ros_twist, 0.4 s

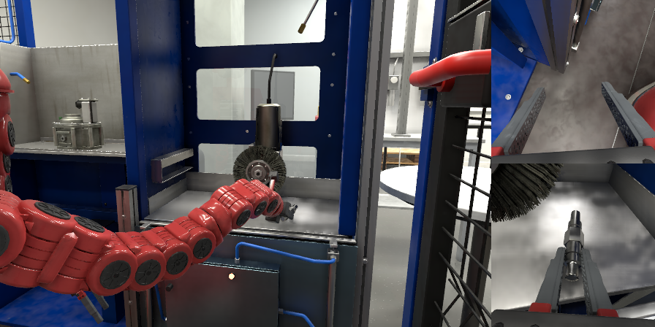R 853 34 587, 74 46 -49, 53 -85 1, 21. L 341 346 255, 40 -27 -88, -33 -93 14, 80. Camera 242 -698 929, 52 83 -18, 85 -53 0

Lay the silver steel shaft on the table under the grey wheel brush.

right_twist: {linear: {x: -0.110, y: 0.116, z: -0.013}, angular: {x: 0.01, y: 0.00, z: 0.06}}
right_gripper: {position: 0.000}
left_twist: {linear: {x: 0.000, y: 0.000, z: 0.000}, angular: {x: 0.00, y: 0.00, z: 0.00}}
left_gripper: {position: 0.080}
